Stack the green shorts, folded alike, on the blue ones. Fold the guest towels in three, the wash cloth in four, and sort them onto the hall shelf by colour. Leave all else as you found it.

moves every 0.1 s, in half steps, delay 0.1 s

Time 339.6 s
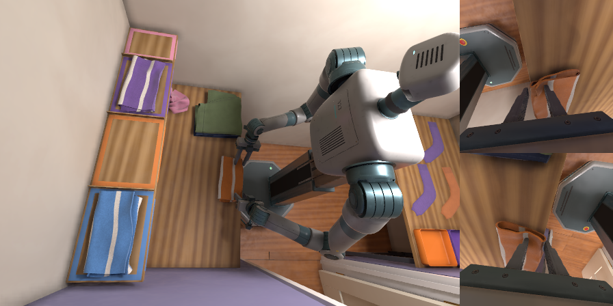C568 R564801343485587453599516498033e654744405 L564802298486587547401484502034e651739235

R489502500501500498490 L489502500498500499490
R489502502501500498490 L489502500498500499490
R491504501501500498490 L491504501498500499490
R489502502500500500490 L489502500500500500490
R491502501500500500492 L489502500500500500492
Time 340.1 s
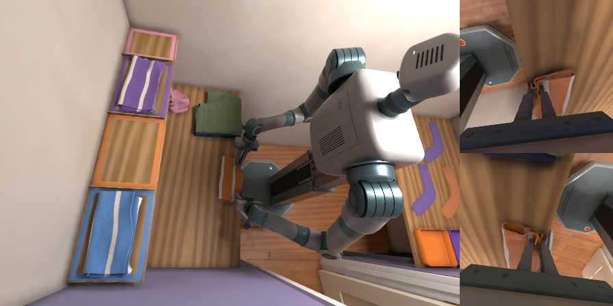C568 R562801343485587453599515498016e651745405 L562801298487587547401484502016e649739235

R489504502 L487502500
R489504502503502499494 L487504500498500499493
R489502502503502499494 L489502500498500499493
R491502501502500501494 L492502499498498499494
R495504502500500500500 L494504500500498500494
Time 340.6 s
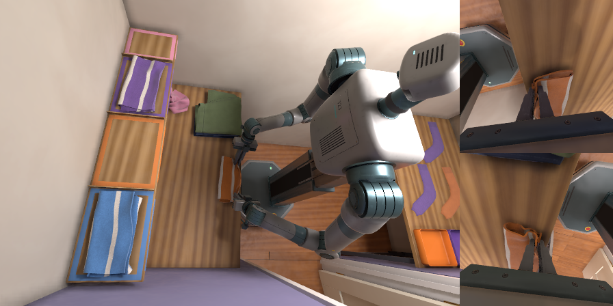C568 R560801343485587453599515498011e649745404 L559801299487587547401484502011e647740236

L496504499500500500494
hold
L498502499
hold
hold
L498504499
R497504501
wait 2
R490484503501500503500 L489484500497498503500
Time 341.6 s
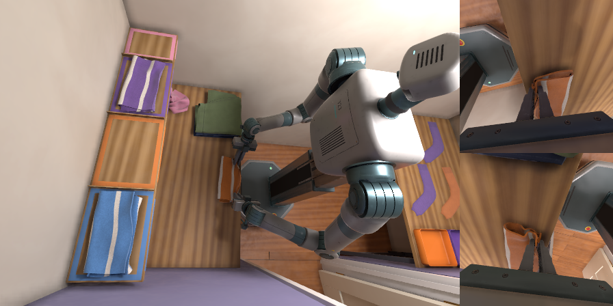C568 R559801343486587453599515498011e648745404 L559801299487587547401484502011e646740236

R482462504502500507500 L480462503497498508500
R466434505500500513500 L465432509495498513500
R457414508500500517500 L456412512497500516500
R450404510500500519500 L447404513496500518500
R443406512500500519500 L441406511495500520500
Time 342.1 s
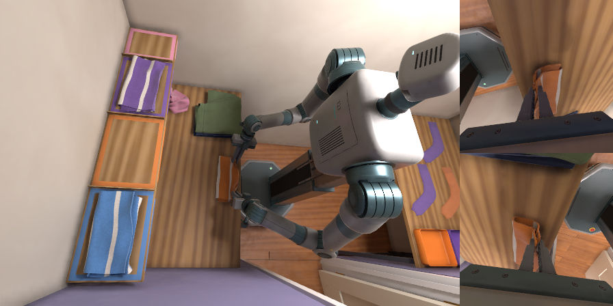C568 R554791343480586453598522498010e646746404 L554791299481587545403478501010e644741237

R434414513497500520500 L434414513495498520500
R426422516497498520500e443504518 L426422516498498518500
R417426518497498520500e431502520 L419428518498498518500
R410428519498498518500 L414430521498500518500
R405430517497498520500 L410432519498500518500
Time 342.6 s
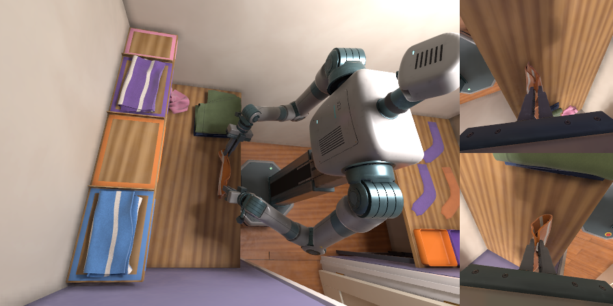C568 R539772347468582452593536499010e635747407 L538772303468585543407464501008e632743240

R405430517497500520500 L409432517498500518500
R409426512497500520500 L409430512498500518500e414498514
R413424507497500520500 L410424509499498521500e414494510
R416422504499500521500 L411420505499498521500e416490509
R415420502500500519500 L414418504500500519500
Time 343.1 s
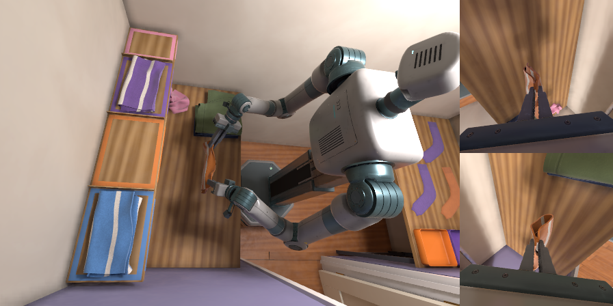C568 R519757350458576450588547498010e616746408 L519758306458581541412453502008e612744245

R416416502500500519500 L416416502500500519500
R418416503500500519500 L419414501500500517500
R425414503502500520500 L423412501500500517500
R429410503502500520500 L428408500502500520500
R437406503500500519500 L437406499502500520500
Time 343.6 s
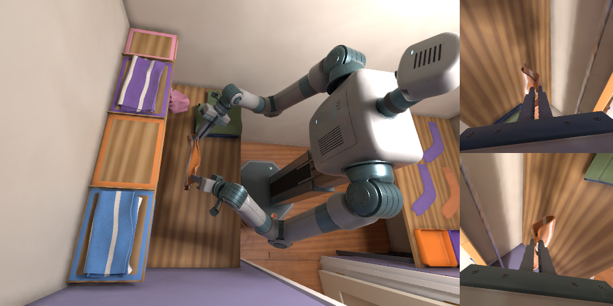C568 R498738350447569450580560499010e598742407 L497738306446574541420440502008e593740247

R444402502500500519500 L447404500500500519500
R458398500500500519500e429470503 L458398500500500519500e434470502
R468392499502500520500 L465392498500500519500e434466500
R475386498502500520500 L472382496502500520500e433462498
R479380495500500519500 L479376493502500520500
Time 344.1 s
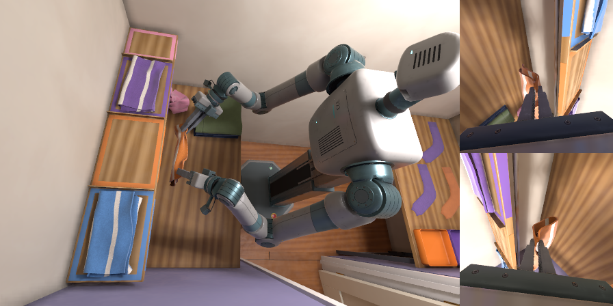C568 R486718350439562450572570499010e581736407 L485718306437566541428430502008e577734248

R480378491500500519500 L482376491500500519500
R477380488500500519500 L480380491500500519500
R474390489500500519500 L473390493500500519500
R469402491500500517500 L465402492500500517500
R455414490 L450418491
